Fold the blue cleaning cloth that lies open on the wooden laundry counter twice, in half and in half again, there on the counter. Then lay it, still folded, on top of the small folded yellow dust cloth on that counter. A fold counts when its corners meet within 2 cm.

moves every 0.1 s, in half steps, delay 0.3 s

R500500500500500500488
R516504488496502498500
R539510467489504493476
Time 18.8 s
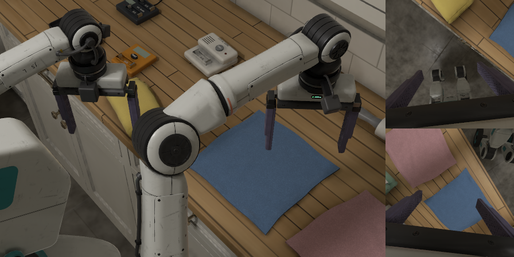C548 R545704419500600500400500507128e483651380 L443715441500600500600500493128e383662398

R565512440477504488500
R582510416467506485488e529514518
R585504400464508482500e529514518
R576492394462508483488e525514518
R564476389457508484500e521516520
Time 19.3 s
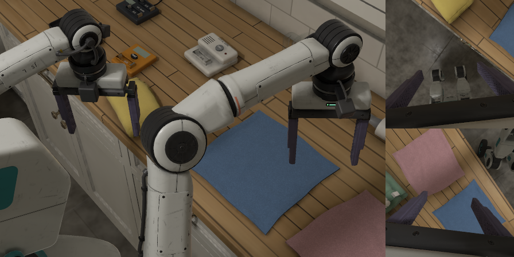C548 R558706407508598484401510510092e487653383 L443715441500600500600500493128e383662398

R556462383451508485488e519518519
R544444378448508487500e517518520
R529426378444510489488e513518522
R507406384439514492500e509520523
R486390394437518496488e505522525
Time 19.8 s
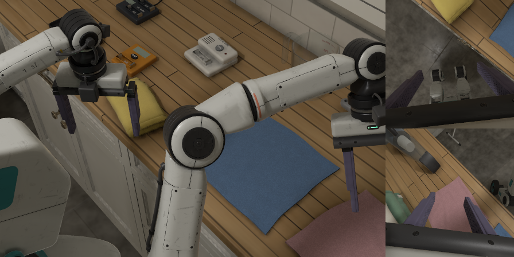C548 R575698376518582445404527509068e494657388 L443715441500600500600500493128e383662398

R465382414439520499500e501522525
R447380434443522502488e497522525
R429380456444526503500e493524527
R414380477445532505500
R402388500450536506500e497550546
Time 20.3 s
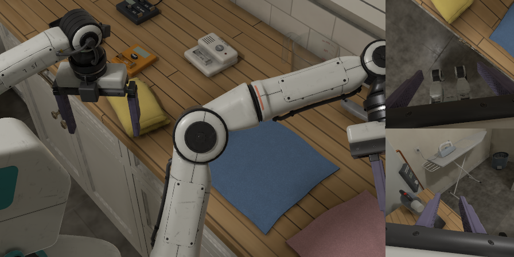C548 R570669349507540409406534508032e495662393 L443715441500600500600500493128e383662398

R391398521454540509500e504572558
R382412540458546509500e513584557
R380428556462550506500e525590550 L500500500500500500492
R379450570470554504500e536594541 L505504501501504497500
R379470582475560501500e548596530 L515510502505508492481
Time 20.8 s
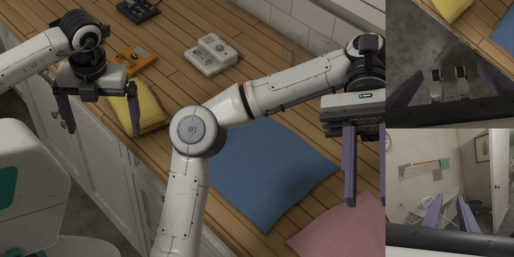C548 R542640351472496404409534525032e495677406 L443715441500600500600500493128e383662398

R386492589482564497500e565594515 L524514502508512490500
R397514592489566493500e579590499 L530516503510516489478
R416534593496568489500e586580484 L535518504512520486500
R432548589501568483500e586568469 L539520507514520485486
R450560584504566476500e592556454 L541518506514520485500
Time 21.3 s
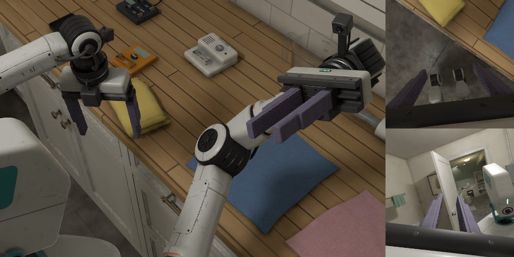C548 R511634372426480436434543562032e509702412 L448718442507600505599494484096e380661398

R468570580505564474500e595552441 L541520506516522484487
R486580581505562469500e593544430 L541520506517522485500
R500584586500560465500e588536417 L541518506517520485486e495498503
R515590591495558464500e583530406 L543518505517520485500e490500503
R526596601489556462500e577518398 L541518506520520486487
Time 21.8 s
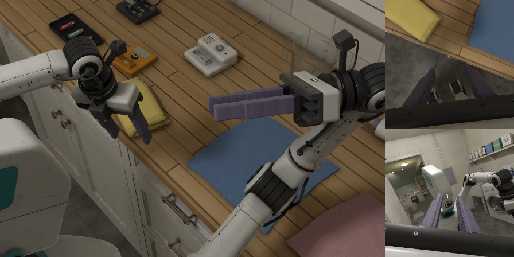C548 R499651396401501490492548587032e534718399 L459723444523596517592484463069e376660399

R531596607485552463500e566502395 L540518504521520488500
R534596608479548466500e549490407 L538518505521520488490
R537594608477546465500e534476428 L539518507521520488500
R538594610477546465500e515478470 L539518507521518488500
R540590606479544466500e496484505 L538520505522518489500
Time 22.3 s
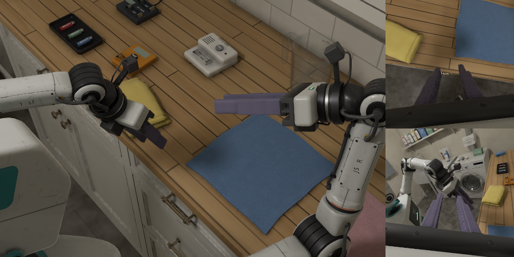C548 R506676424414536535550550571032e552721373 L470728445539588527580482443032e374660400

R540588606478544464500 L538520505523518491500
R543586607481546460500 L536522506524516490500
R545584610482548455500 L535524504523516488500
R545570602487546454500 L530524503522516489500
R538552587493540457500 L524524504521514492500e532492472
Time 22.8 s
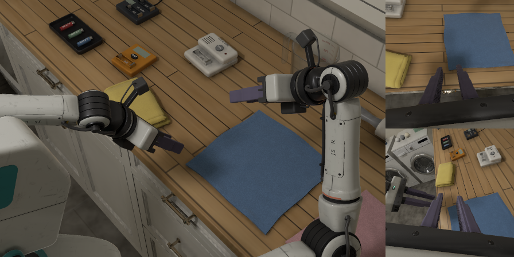C548 R517702453451570552587537532032e551716375 L481734446552577537567489427032e378660399

R533534567499532463500 L516522504519510493500e537490461
R525520550501524471500 L510518501516508495500e540486455
R512508532502514480500 L503512501e531488465
R503500512 Le513494483
R499498503 L500500500502500499500e502500496
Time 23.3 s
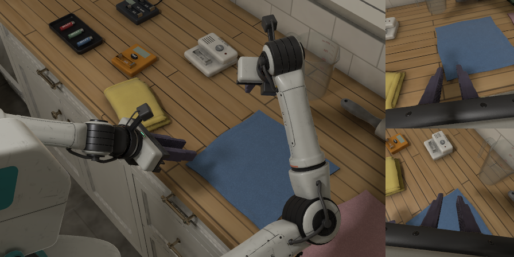C548 R528715474498583555600504498032e544713386 L487740447563565543557499418032e387657390

L500500500e499500498
Le500500500
Le500500500
Le500500500
Le500500500
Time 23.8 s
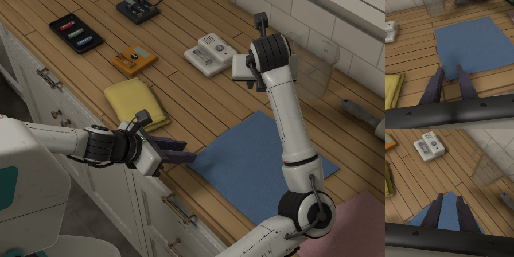C548 R528716476502583556600500496032e543713388 L487741447563564544557500418032e388657388

hold
Re505490492
Re510480482
Re511472479
Re512470474
Re511470475
Re509472476
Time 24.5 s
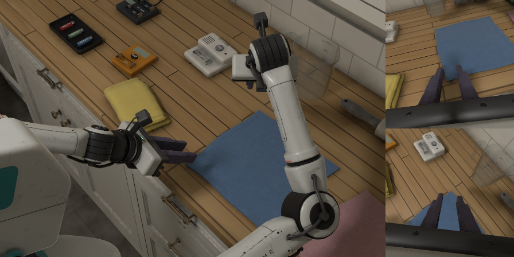C548 R528716476502583556600500496032e545709385 L487741447563564544557500418032e388657388

Re505470481
Re505474481
Re503472482
Re502470480
Re500470481
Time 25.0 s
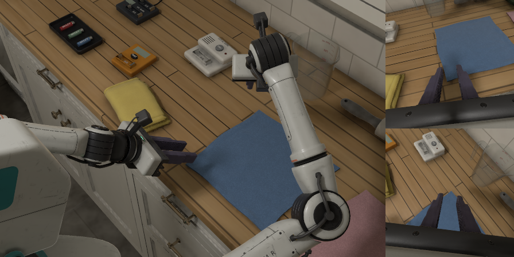C548 R528716476502583556600500496032e547701379 L487741447563564544557500418032e388657388

Re499470482
Re498474485
hold
hold
hold
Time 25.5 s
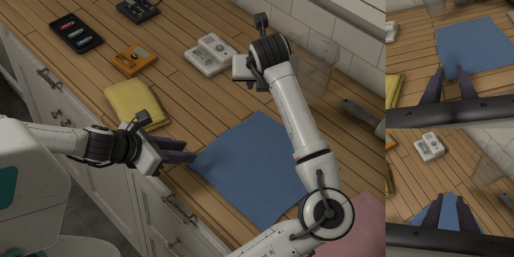C548 R528716476502583556600500496032e547693374 L487741447563564544557500418032e388657388

R503518510
R508538521
R513556534500502500500e499512510
R515568540e498514513
R513574541
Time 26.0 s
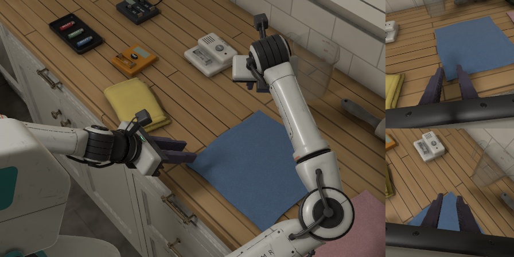C548 R529720478502583556600500496032e547694375 L487741447563564544557500418032e388657388

R512576535
R508562521
R503542510
R501520502
hold
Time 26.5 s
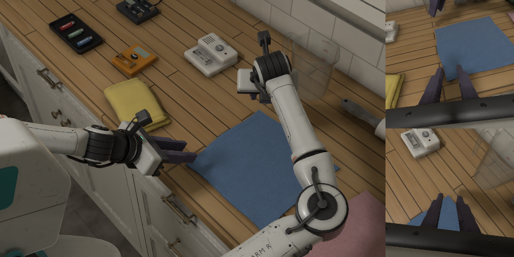C548 R532739487502583555600500495032e547699378 L487741447563564544557500418032e388657388

hold
R500500500
hold
Le484508524
Le467518546
L500500500e461526556
Le462532558
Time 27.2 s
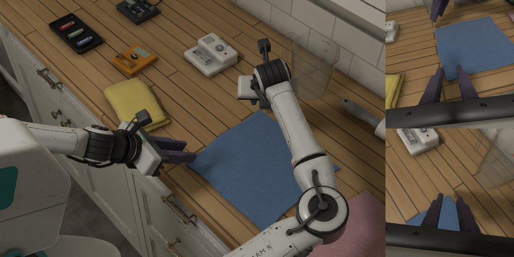C548 R532741488502583556600500495032e547700378 L487741447563564544557500418032e387657390

L500500500e462540558
Le465546558
Le468552556
Le471556552
Le475562548
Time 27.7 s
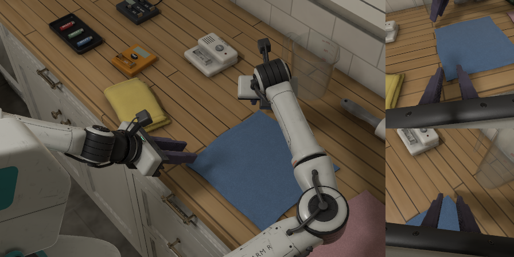C548 R532741488502583556600500495032e547700378 L487741447563564544557500418032e377667406

R499512503 L505510504e490556538
R497532511 L516532511e512544523
R498548515 L524546513500500500500
R499552517 L525552515
R499542514 L519544512
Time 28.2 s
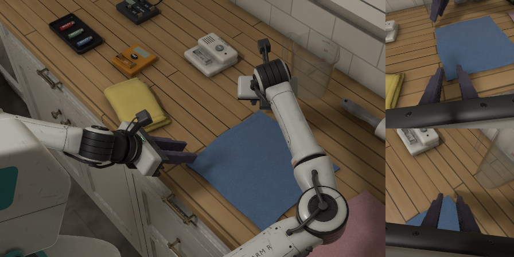C548 R532743488503583556600500495032e547701379 L488743448563564544557500418032e373682417

R499534505 L509536504
R500524500 L502524499
R502516499 L499514498
L497512499
hold
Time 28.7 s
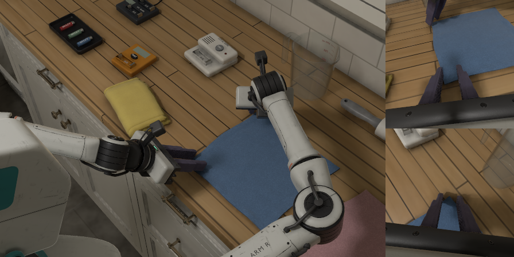C548 R532755491502583556600500495032e547705381 L492755450563564544557500418032e378688419

hold
R502508499500500500490 L500512500498500504490
R502508499499500498490 L500512500498500504490
R503508501497500499490 L500512500499500503490
hold
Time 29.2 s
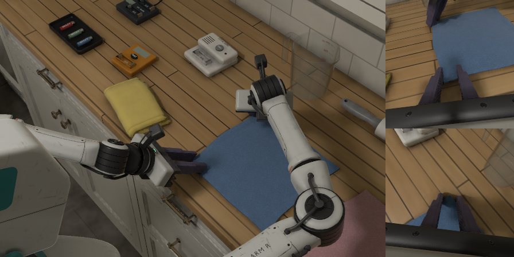C548 R532755491502582557600500495032e547705380 L492755450564563544557500418032e378689419

R502508499498500501490 L498512501498500501490
R500508500498500501490 L497512499498500501490
R500508500497500499490 L497512499498498504492
R500508500499500498490 L497512499498498504494
hold
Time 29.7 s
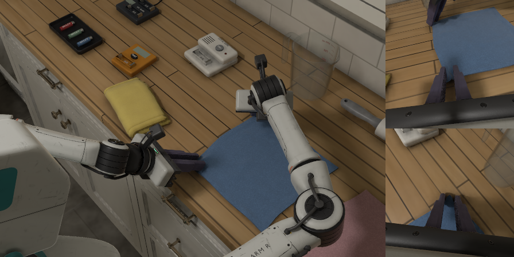C548 R532755491502582557600500495022e547705380 L492755450564563544557500418012e378689420

hold
hold
R503508501498500501494
R503508501498500501494 L497512499498500504490
hold
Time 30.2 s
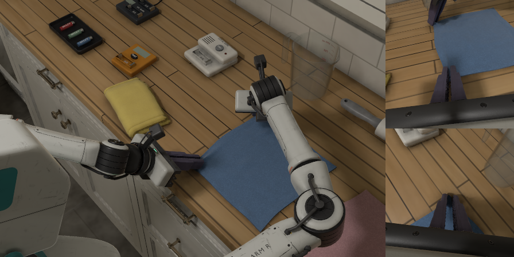C548 R531755491503582557600500495012e547705380 L493755450564563544557500418006e378689419

hold
L497512499
hold
hold
hold
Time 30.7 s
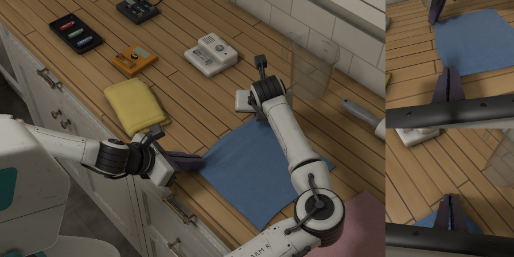C548 R531755491502582557600501496005e547705380 L493755450564563544557500418004e378689419

hold
L497512499499500503500
hold
hold
hold
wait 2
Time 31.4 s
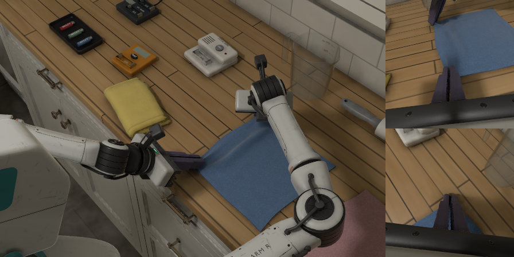C548 R531755491502582557600501496005e547705380 L493755450564563544557500418004e378689419

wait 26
R493492509 L488496507
R482476517 L477478516
R471462529 L467466527
R462458534e467472538 L458462532
R453464542 L451466539
R447468548 L445468545
R445472549 L442472547
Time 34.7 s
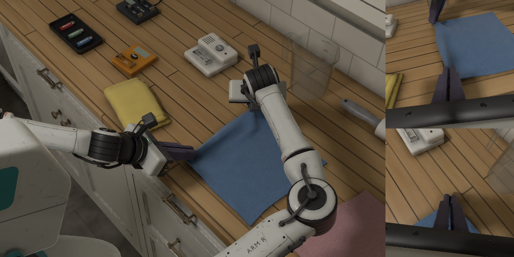C548 R525749497502583556600501496005e542701386 L486748456563564544557500418004e371685419

R444474547 L442474547
R448476545 L446478542
R455480541 L451480539
R464484533 L461484533
R473488525 L471488522
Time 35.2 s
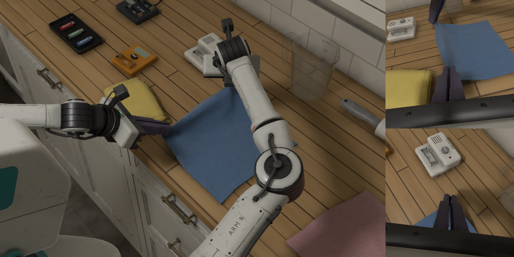C548 R510741509502583556600501496005e527697400 L471741468563564544557500418004e357685420

R487494513 L486494511
L495498503
R504500502
hold
L499502498
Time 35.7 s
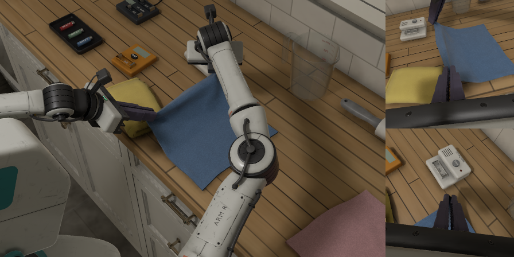C548 R503738514502583556600501496005e520696405 L465738474563564544557500418004e351686420

R503500498 L501500497
R512496488 L509496488
R522490478 L518490475
R531486465 L527486463e520474490
R536486455 L532486455e525472487
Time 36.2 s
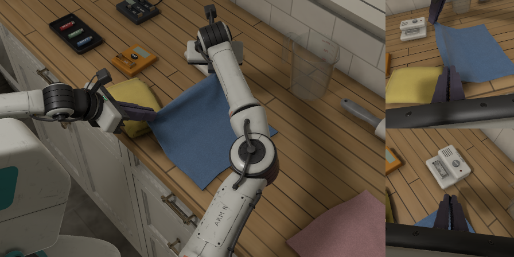C548 R504738514502583556600500496005e521696404 L465737473563564544557500418004e352686420

R540488450 L536490451e528474488
R544494448 L538492447
R545498447 L540496446
R547504446 L543504447
R545512447 L542514449
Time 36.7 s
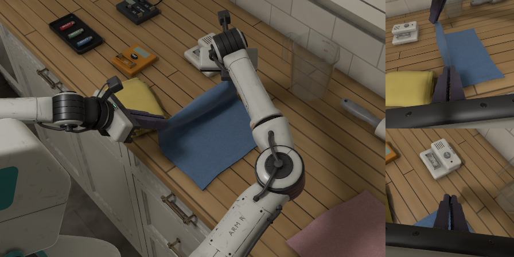C548 R513734502502583556600500496005e533694394 L474734462563564544557500418004e358679417

R545522450 L540524450
R540534455 L536536455
R535544461 L530544461
R526552470e525518464 L523550468
R520550479 L516550476
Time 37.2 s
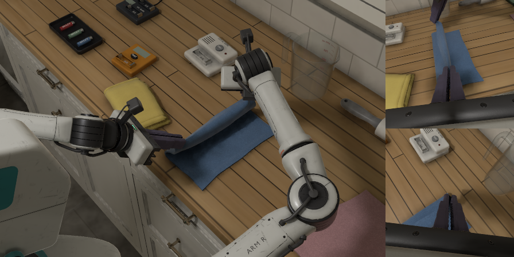C548 R525739488502583556600500496005e545699380 L484739449563564544557500418004e369677415

R512542486 L510542485
R508534490 L505532490
R505518497 L503520493
hold
hold
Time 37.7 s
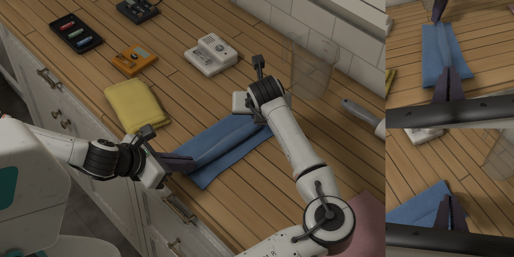C548 R529750483502583556600500496005e550703374 L489750444563564544557500418004e375682417

hold
R496482505 L496484500
R489460513 L490464506
R476442526 L481446516e476468487
R468438536 L477440523e468470486
R468454536 L475454524e470482492
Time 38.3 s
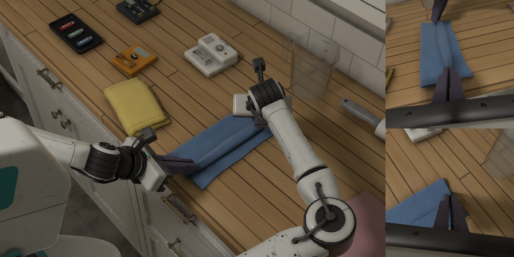C548 R529748484502583556600501496005e549702376 L488748445563564544557500418004e374680416

R477476528 L481472519
R497492507 L498488501
R517504485 L515502482
R529518471 L527518467
R533534466 L531534463
